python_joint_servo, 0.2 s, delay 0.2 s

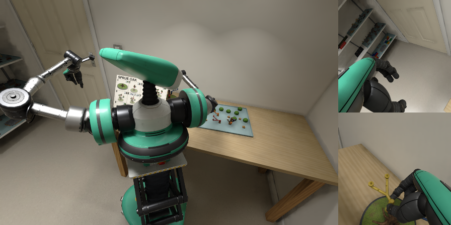R joints 52 44 -33 86 56 -64 34, 641 -243 127, 5 37 -93, 100 -10 1, 2, tips 15 34 124, 16 57 126, 7 45 63, -10 42 56, -22 41 51. L joints -7 110 35 115 82 -83 67, 476 369 331, 0 1 -100, -85 -53 0, 45, tips 15 -16 124, 24 -76 125, 6 -77 125, -10 -40 66, -21 -39 59. Torso joints 242. Base. Camera -513 91 835, 74 -23 -63, -28 -96 3
right.servo_j([0.912, 0.763, -0.573, 1.504, 0.971, -1.124, 0.597])
right.gripper.move(0.002)
right.move_thumb(0.015, 0.034, 0.124)
right.move_index(0.016, 0.057, 0.126)
right.move_middle(0.007, 0.045, 0.063)
right.move_ring(-0.010, 0.042, 0.056)
right.move_little(-0.022, 0.041, 0.051)
left.servo_j([-0.130, 1.923, 0.607, 2.003, 1.425, -1.456, 1.165])
left.gripper.move(0.045)
left.move_thumb(0.015, -0.016, 0.124)
left.move_index(0.024, -0.076, 0.125)
left.move_middle(0.006, -0.077, 0.125)
left.move_ring(-0.010, -0.040, 0.066)
left.move_little(-0.021, -0.039, 0.059)
torso.move(0.242)
base.move(0.000, 0.000, 0.000)

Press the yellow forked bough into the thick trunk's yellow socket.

right.servo_j([0.880, 0.759, -0.582, 1.496, 0.953, -1.076, 0.592])
right.gripper.move(0.000)
right.move_thumb(0.016, 0.046, 0.121)
right.move_index(0.018, 0.044, 0.121)
right.move_little(-0.021, 0.041, 0.051)
left.servo_j([-0.130, 1.922, 0.607, 2.003, 1.425, -1.456, 1.164])
left.gripper.move(0.046)
